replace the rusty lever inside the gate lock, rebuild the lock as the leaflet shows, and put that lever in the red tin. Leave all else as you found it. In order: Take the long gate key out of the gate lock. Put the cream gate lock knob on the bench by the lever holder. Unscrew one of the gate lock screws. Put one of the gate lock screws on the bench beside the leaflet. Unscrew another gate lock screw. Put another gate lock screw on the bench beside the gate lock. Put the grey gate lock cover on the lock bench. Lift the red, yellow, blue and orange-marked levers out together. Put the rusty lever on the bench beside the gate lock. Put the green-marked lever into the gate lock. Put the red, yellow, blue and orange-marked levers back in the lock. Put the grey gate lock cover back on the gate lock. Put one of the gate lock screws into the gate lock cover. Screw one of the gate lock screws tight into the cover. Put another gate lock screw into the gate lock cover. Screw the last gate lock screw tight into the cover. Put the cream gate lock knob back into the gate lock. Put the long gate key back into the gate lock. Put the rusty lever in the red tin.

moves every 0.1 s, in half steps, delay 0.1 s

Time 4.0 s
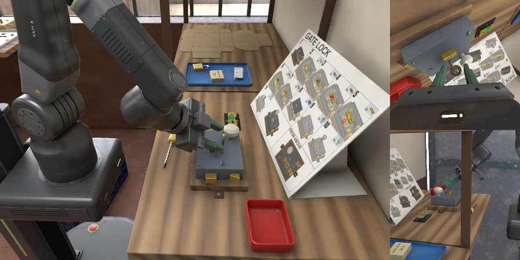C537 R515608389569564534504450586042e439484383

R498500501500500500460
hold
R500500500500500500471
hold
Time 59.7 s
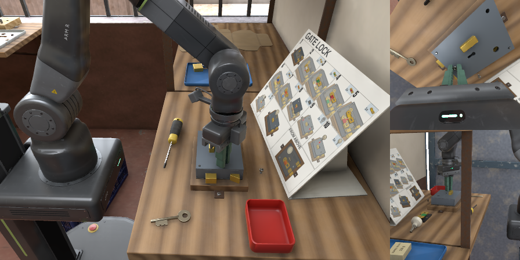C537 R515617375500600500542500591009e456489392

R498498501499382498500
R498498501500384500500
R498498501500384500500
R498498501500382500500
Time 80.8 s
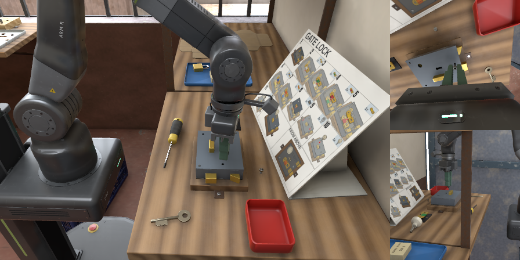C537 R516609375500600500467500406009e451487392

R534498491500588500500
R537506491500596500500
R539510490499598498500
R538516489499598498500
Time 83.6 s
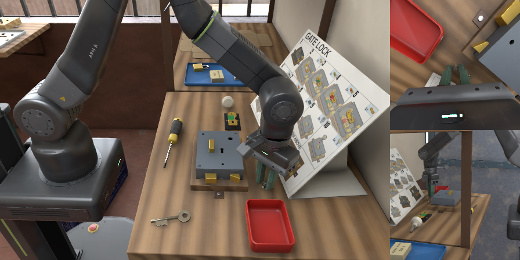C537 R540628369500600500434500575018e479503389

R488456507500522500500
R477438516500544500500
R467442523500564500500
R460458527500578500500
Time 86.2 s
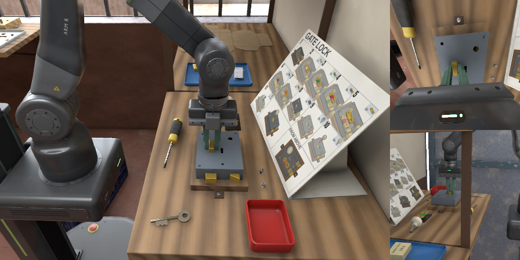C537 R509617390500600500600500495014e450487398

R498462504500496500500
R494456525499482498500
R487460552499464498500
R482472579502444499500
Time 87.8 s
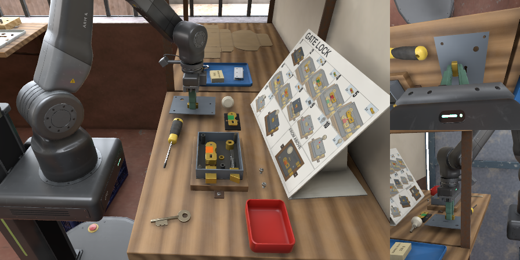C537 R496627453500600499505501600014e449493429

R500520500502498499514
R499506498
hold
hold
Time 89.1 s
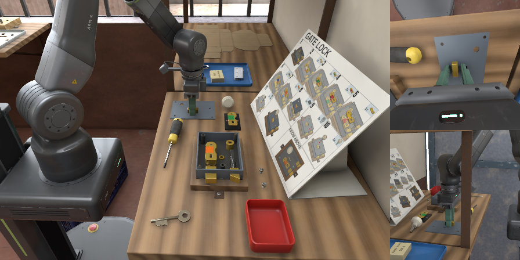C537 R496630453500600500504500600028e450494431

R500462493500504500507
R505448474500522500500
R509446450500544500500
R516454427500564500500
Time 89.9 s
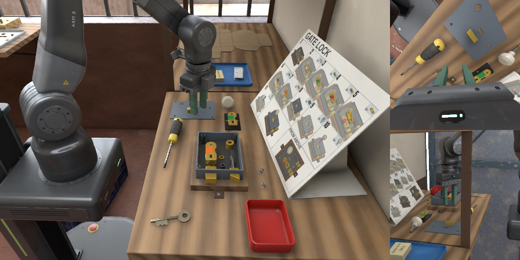C537 R502615427500600501575500567035e443486411

R524490401498584501500
R523494399498580501500
R522496402497574499500
R517498424499554498500
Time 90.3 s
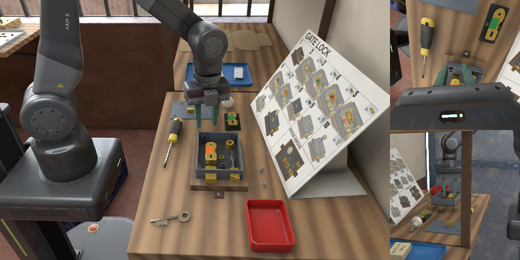C537 R507613405500600500599500511035e445486403

R512500451499532498500
R506500475497516499500
R502500492
hold
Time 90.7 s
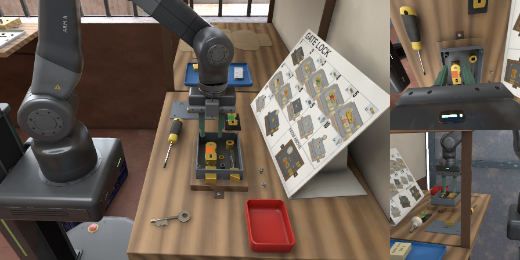C537 R509613398500600500600500495035e447486401

hold
hold
hold
R498500501
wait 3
R497492488
R497488472
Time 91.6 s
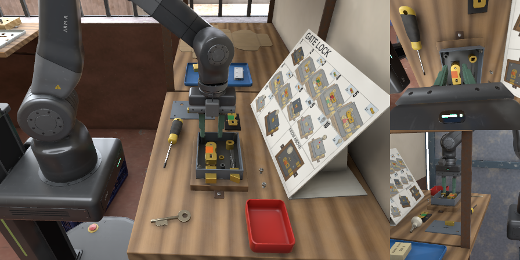C537 R509613398500600500600500496035e446486401

R496496451
R497510438
R497520445
R498528462
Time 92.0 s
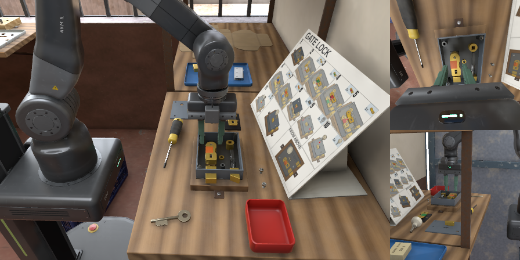C537 R509614387500600500600500495035e448486397

R497538480500500500500
R499542494
R498526501
R498508501
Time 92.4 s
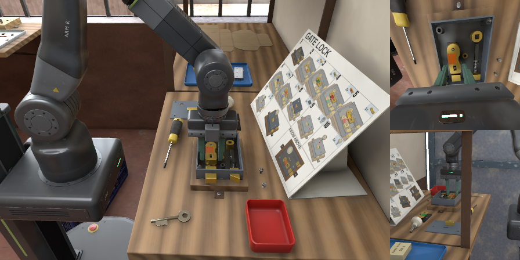C537 R508622384500600500600500495035e455489396

hold
hold
R497498499500500500465
hold
hold
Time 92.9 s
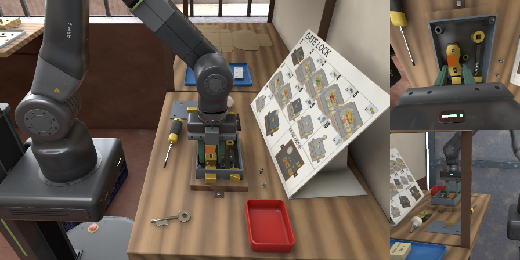C537 R508622384500600500600500496035e455489396

R500498500
hold
hold
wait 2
R498484501
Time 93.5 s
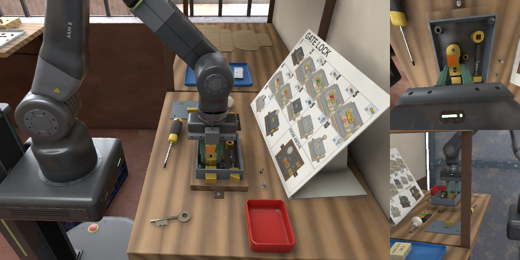C537 R508622384500600500600500496028e455489396

R498470501
R497462499
R496462498
R484466486
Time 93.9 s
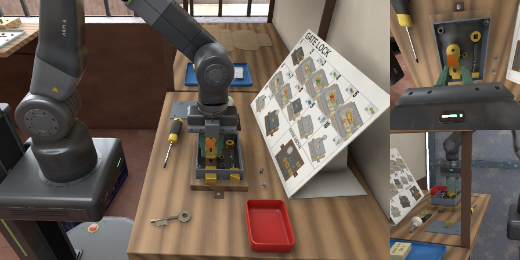C537 R508615383500600500600500496028e449486396

R470472469
R449484451
R436496438
R434512435
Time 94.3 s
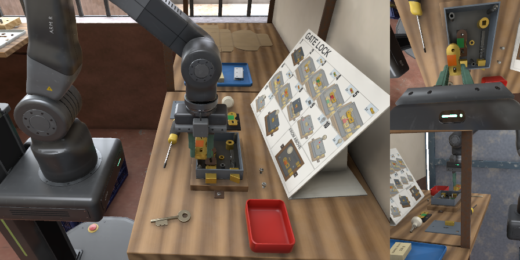C537 R498612374500600500600500496028e440483392

R438530437
R446550446
R458564458
R473564474
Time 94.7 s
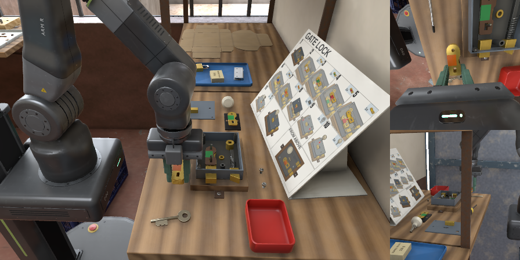C537 R486622362500600500600500495028e444485387

R487554489500498500500
R495534499
R497518499500500500510
R498508501500500500507
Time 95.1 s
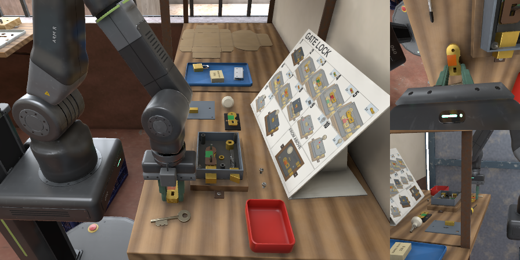C537 R485631360500600500600500496028e453488384

hold
hold
hold
hold
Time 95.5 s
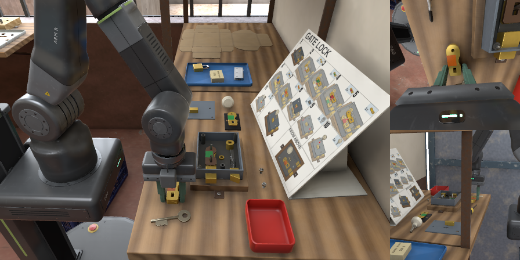C537 R485631360500600500600500496035e454489384

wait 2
R499478498
R501456502
R511436514
R527426528
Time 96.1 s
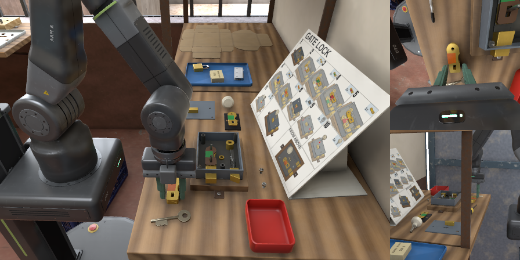C537 R485625361500600500600500496035e445485386

R545438547
R562458563
R573480573
R570498572
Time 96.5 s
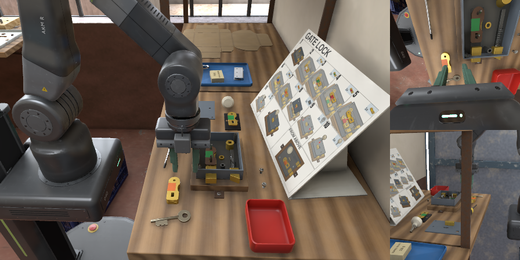C537 R497613372500600500600500496035e441484392

R557516559
R539526542
R521530522
R506532506
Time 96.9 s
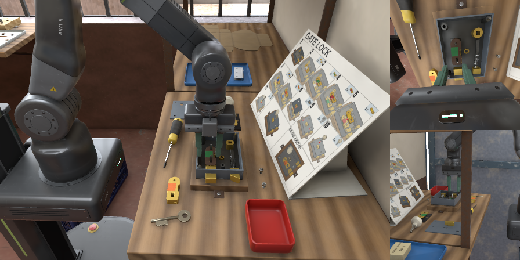C537 R508617383500600500600500496035e451487396

R499530498
R497524499
R497514499
hold
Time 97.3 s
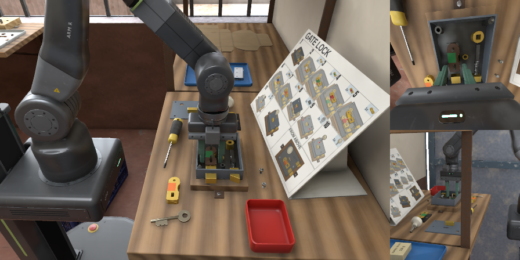C537 R508623384500600500600500496035e456489396

hold
hold
R498498501500502500465
hold
hold
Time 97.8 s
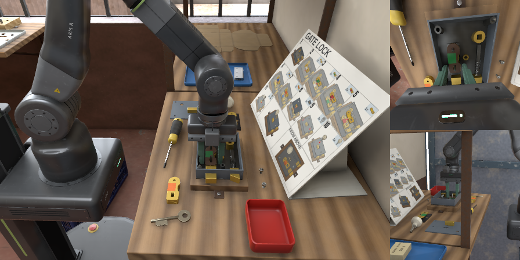C537 R508623384500600500600500495035e456489396

hold
hold
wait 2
R500484500
R500468500
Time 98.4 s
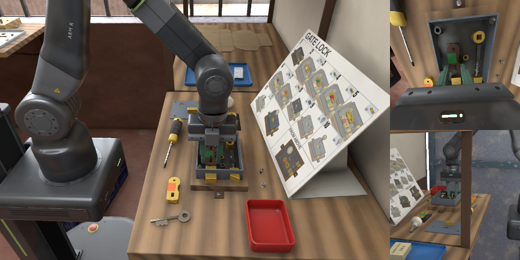C537 R509622384500600500600500495027e455489396

R497458499
R497458502499496498500
R498464508500476500500
R499470517500452500500
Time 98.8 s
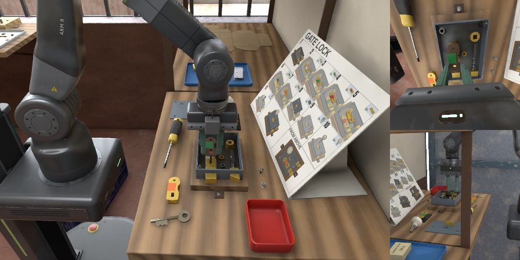C537 R508613384500600500600500503027e447486396

R497476523500434500500
R495482526500424500500
R496488528500420500500
R496492528500418500500
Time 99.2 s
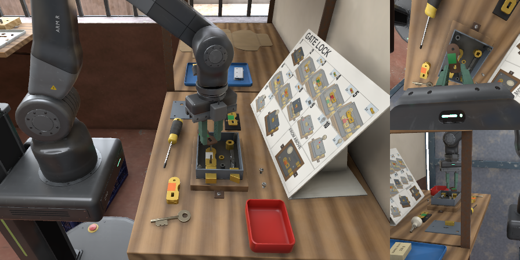C537 R508609390500600500583500556027e443484398

R496492528501418502500
R496492528501420502500
R496494528500420500500
R496496528502418499500
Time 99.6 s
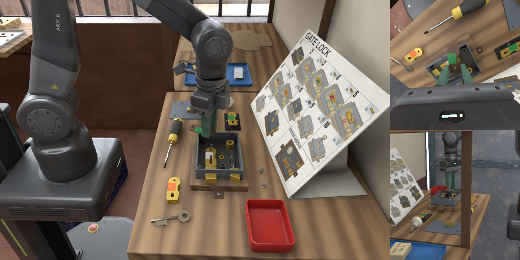C537 R507608396500600500535500594027e442484400

R494498529502418499500
R493498527500418500500
R493498527500418500500
R495500526500420500500
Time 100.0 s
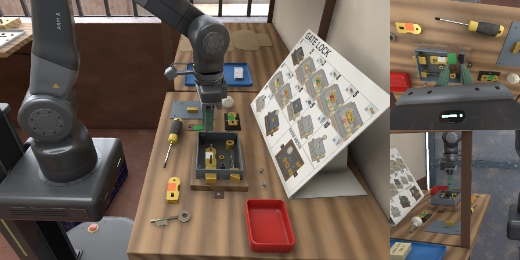C537 R506608403500600500472500596027e440484401

R495500526500418500500
R493502527500418500500
R493502527500418500500
R493504527500418500500
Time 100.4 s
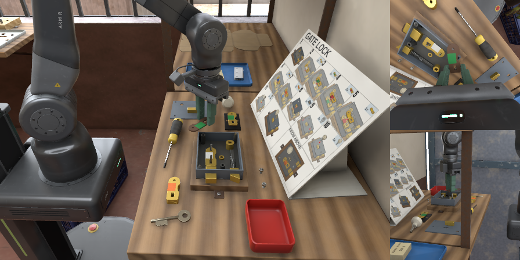C537 R505608409500600500421500561027e440484403

R493504527500420500500
R493506527500420500500
R493506527500418500500
R492508526500418500500
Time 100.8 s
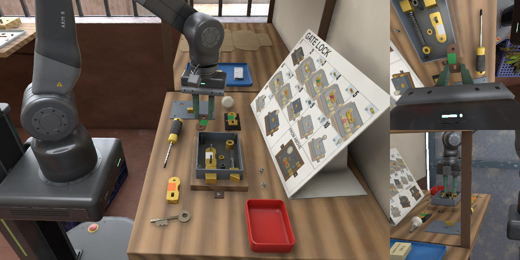C537 R504610415500600500400500503027e441484406

R492510526500418500500
R491512527500418500500
R491514527500420500500
R491518527502420499500
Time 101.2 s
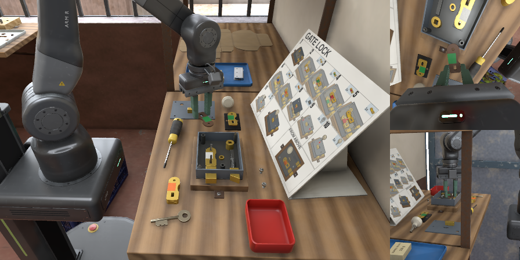C537 R502613422500600499417500444027e442485409

R492522526502418499500
R490526525500418500500
R490536525500420500500
R491546524500424500500
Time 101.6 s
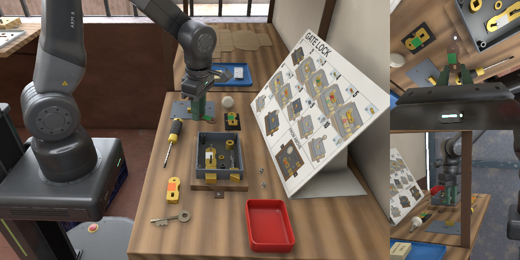C537 R500619428500600500466500406027e445487414

R494554518500444500500
R496554509500466500500
R498538504500484500500
R498520501500494500510
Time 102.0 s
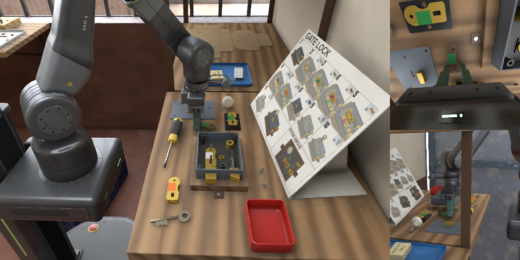C537 R500630430500600499495499400027e454492420

R499506498502498499508
R499500498
hold
hold
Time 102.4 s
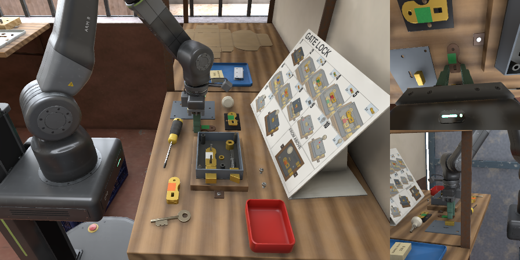C537 R500631430500600500496500400035e454492421

R499500498
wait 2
R499490498
R499482498500504500500
R503478501500524500500
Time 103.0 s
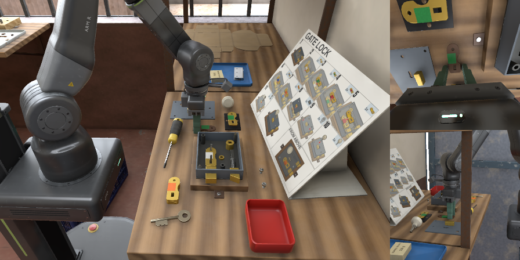C537 R500630430500600500496500400035e453491420

R508480502500546500500
R513486502500564500500
R514488501500576500500
R516490500500580500500
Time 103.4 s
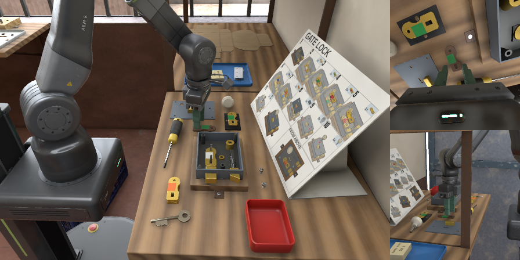C537 R502626431500600500458500409035e452491418

R517490501500582500500
R515492502500582500500
R515492502500582500500
R514492501500582500500
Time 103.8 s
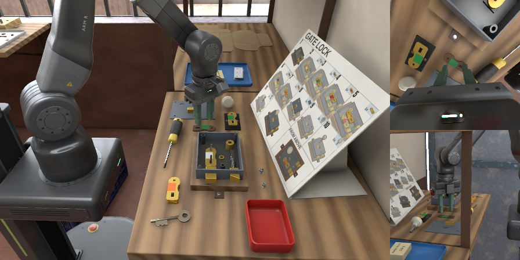C537 R506624431500600500413500451035e453491418

R516492500500582500500
R516494500500582500500
R514494501500582500500
R515494502500582500500
